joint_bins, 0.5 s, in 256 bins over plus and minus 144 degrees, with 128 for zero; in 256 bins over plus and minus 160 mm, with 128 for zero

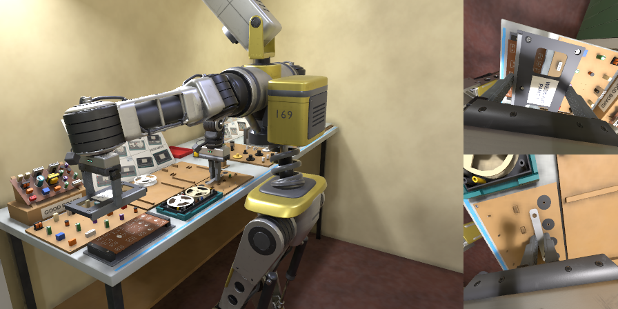R joints 91 36 -126 122 -110 60 2, 313 -135 827, 0 0 -100, 100 0 0, 13. L joints 61 85 -70 124 83 -83 -51, 326 353 932, 0 0 -100, 100 0 0, 101. Torso joints 437. Base. Camera -421 881 1304, 52 -80 -30, -84 -54 -2

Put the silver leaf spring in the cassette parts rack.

127 128 128 127 127 127 128 61 128 128 128 128 128 128 128 220 128 128 128 128
